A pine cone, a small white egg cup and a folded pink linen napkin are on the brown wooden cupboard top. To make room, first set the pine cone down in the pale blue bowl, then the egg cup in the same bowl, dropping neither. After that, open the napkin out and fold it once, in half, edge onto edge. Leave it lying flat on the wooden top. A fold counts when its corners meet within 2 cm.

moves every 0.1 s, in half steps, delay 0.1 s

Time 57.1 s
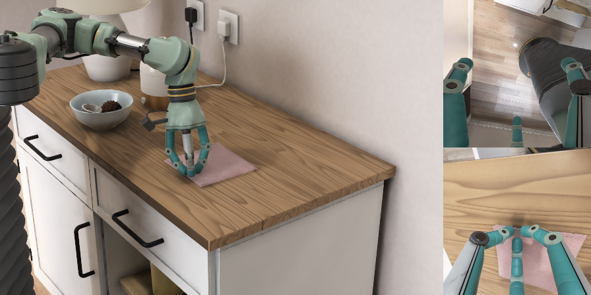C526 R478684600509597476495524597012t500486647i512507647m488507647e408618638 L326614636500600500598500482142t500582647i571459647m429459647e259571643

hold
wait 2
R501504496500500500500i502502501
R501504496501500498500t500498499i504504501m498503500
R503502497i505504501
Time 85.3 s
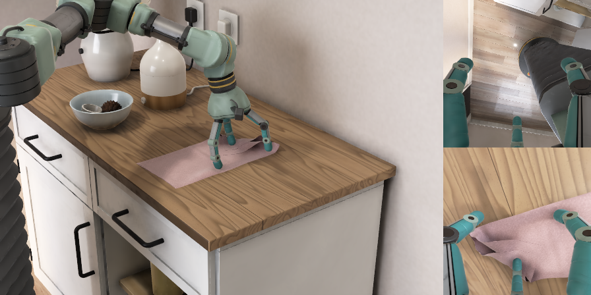C526 R506683621523597495407524527121t500433646i562536646m442533647e427603635 L326614636500600500598500481142t500582647i571459647m429459647e259571643

R503496503t500497500m497502500
R505496503t500495500i504503500m496503500
R505496503t500497500
R505496503t500495500i501500501m495503500
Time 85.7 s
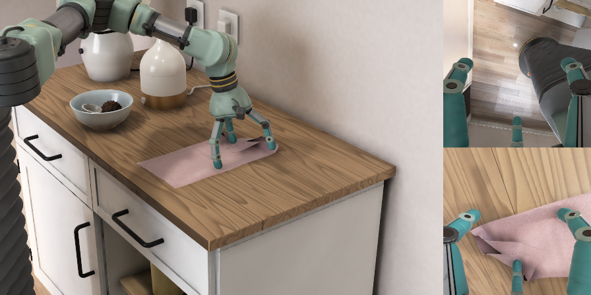C526 R507683622523597495407524527130t500428646i566538646m439535647e427603635 L326614636500600500598500481142t500582647i571459647m429459647e259571643

R503496503i499499501
R503496503498502499500t500495500i501500501m495503500
R503496505t500497500
R505496505t500496500i503502500m496502500
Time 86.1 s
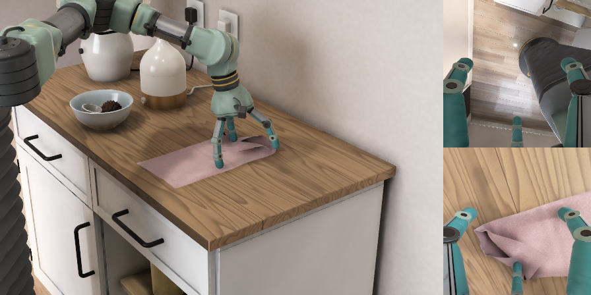C526 R508682623524597494407524527138t500423646i567539647m433539647e428603635 L326614636500600500598500482142t500582647i571459647m429459647e259571643

Rt500497500
R504498501
hold
hold
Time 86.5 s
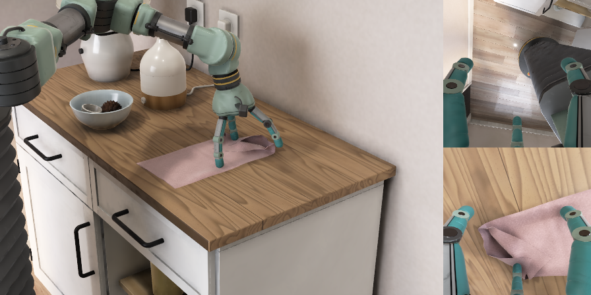C526 R509682624524597494407524527142t500419646i570540646m430540647e428604635 L326614636500600500598500482142t500582647i571459647m429459647e259571643

R499496498
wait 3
R499490498e502488499
R499480498t500505500i496497500m504498500e502484499
R498468499t500513500i489494500m510494500
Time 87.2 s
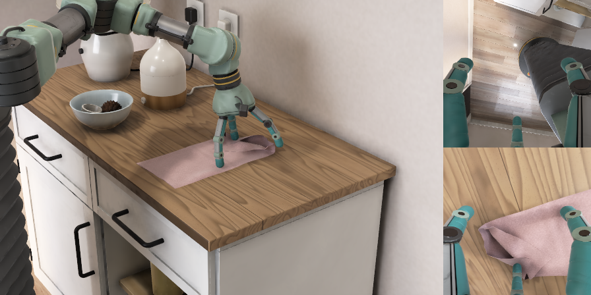C526 R509682624524597494407524527142t500419646i570540646m430540647e429602635 L326614636500600500598500481142t500582647i571459647m429459647e259571643

R498462499t500513500i489494500m510494500
R496468501t500510500i490494500m509495500
R496478501t500506500i490494500m509495500
R493490502499502502500t500504500i490494500m510494500
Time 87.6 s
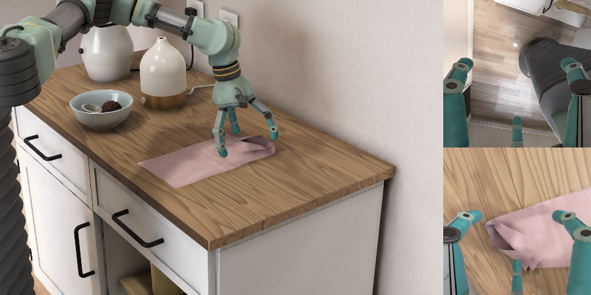C526 R508676624524597494407524527117t500434647i557533647m442534647e428598635 L326614636500600500598500482142t500582647i571459647m429459647e259571643

R495494503t500504500i490494500m510494500
R495496503t500506500i490494500m510494500
R495496503502502501500t500508500i490494500m510494500
R493496502t500509500i490494500m510494500
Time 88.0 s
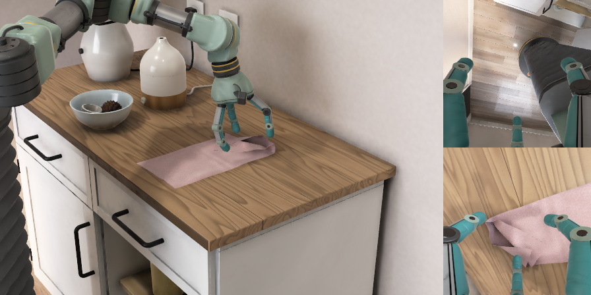C526 R508676625523597494407524528094t500440647i545526647m454527647e427598635 L326614636500600500598500482142t500582647i571459647m429459647e259571643

R493496502500504500500t500509500i490494500m510494500
R493498502t500508500i490494500m510494500
R495498503499502502500t500508500i490494500m511494500
R495496503t500511500i489494500m511494500
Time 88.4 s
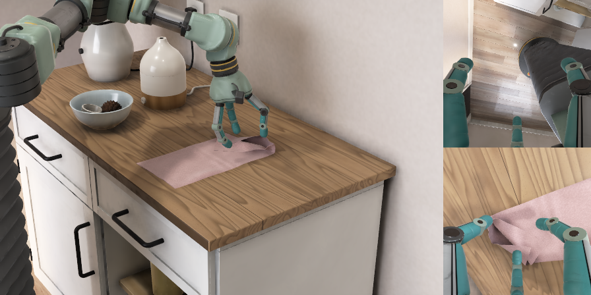C526 R507676626523597493407524530069t500451647i533519647m465520647e426598635 L326614636500600500598500481142t500582647i571459647m429459647e259571643

R495496503500502500500t500512500i489494500m511494500
R493496502500502500500t500512500i489494500m511494500
R493496502500504500500t500512500i491495500m510494500
R493496502t500512500i495497500m505497500
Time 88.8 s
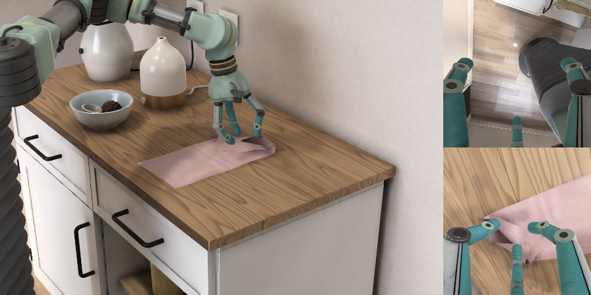C526 R506675627522597493408523531045t500463647i523513647m476514647e426598635 L326614636500600500598500481142t500582647i571459647m429459647e259571643

R495496503t500513500i497498500m504497500
R495496503499502502500t500504499i495497498m505497498
R495496503t500512495i482490491m519489491
R495496503499502502500t500503499i499499499m502499499
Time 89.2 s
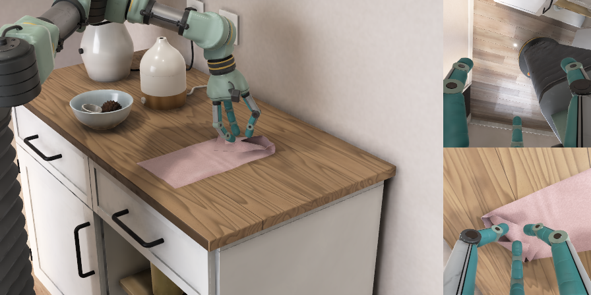C526 R505675628521597493408522532024t500476646i515509646m484509646e425599635 L326614636500600500598500481142t500582647i571459647m429459647e259571643

R493496502500502500500t500511496i490494494m511494494
R493496502500502500500t500497503i509505504m491505504
R493496502500502500500t500500501i501500501m499501501
R495496503500502500500t500497503i508505504m491505504
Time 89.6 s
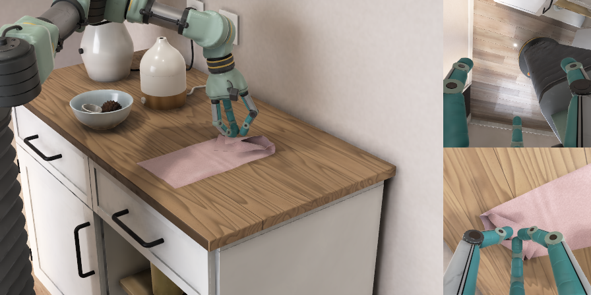C526 R504675629521598492408522533011t500483645i510506643m490505644e424599636 L326614636500600500598500481142t500582647i571459647m429459647e259571643

R495496503500502500500t500499501
R493496502499502502500
R493496502499504502500
R493496502
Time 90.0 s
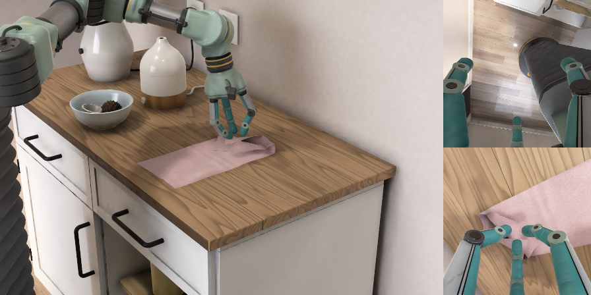C526 R503675629520598491409522534021t500481646i515509646m484509646e424599636 L326614636500600500598500481142t500582647i571459647m429459647e259571643

R495498503
R495498503500502500500
R495496503
R495496505
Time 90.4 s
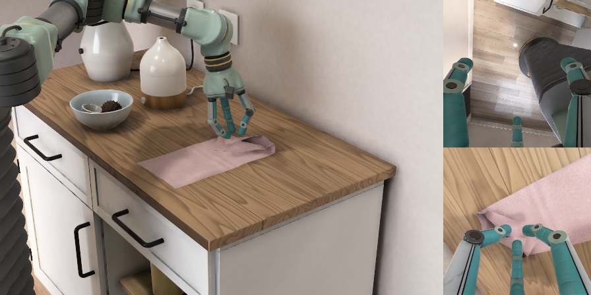C526 R502675630520598491409521536021t500481646i516509646m484509646e423599636 L326614636500600500598500481142t500582647i571459647m429459647e259571643

R495496503502502501500
R493496502
R494496500499502502500
R495496503499502502500
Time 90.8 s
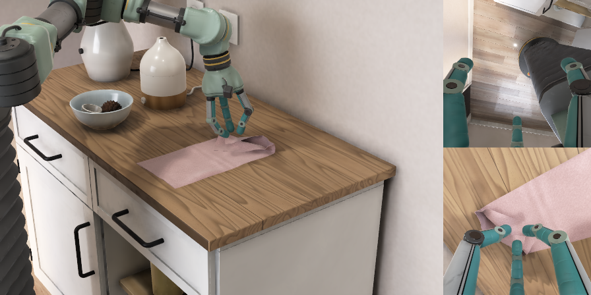C526 R501675631519598491410521537021t500481646i516509646m484509646e422599636 L326614636500600500598500481142t500582647i571459647m429459647e259571643

hold
hold
R499498498
hold
hold
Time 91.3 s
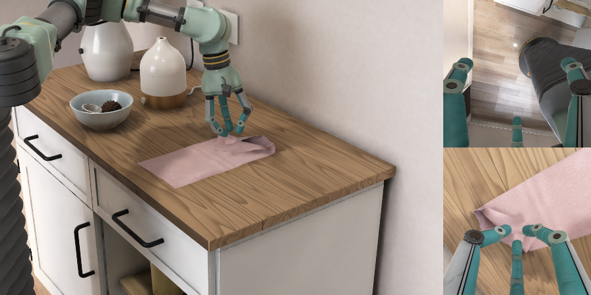C526 R501674631518598491410520538021t500481646i516509646m484509646e422599636 L326614636500600500598500481142t500582647i571459647m429459647e259571643

R498506501501504498500t500502499i498499499m502499499
R495516505501506496500t500507497i492495496m509495496
R492530508502510492500t500503499i497498499m503498499
R491538510504512493500t500507497i491495496m509495495
R494540509503510495500t500496502i504502503m496502502
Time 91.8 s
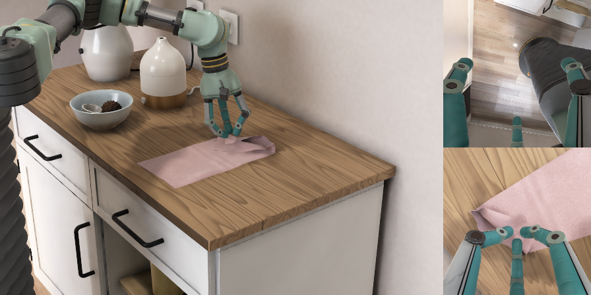C526 R500678633521597491412523542011t500485645i511507644m489506644e420604637 L326614636500600500598500481142t500582647i571459647m429459647e259571643

R497534505t500502499i497498499m503498499
R498522501501502498500t500496503i506503504m494504504
R498512499i504502502
Rt500497502m496503502
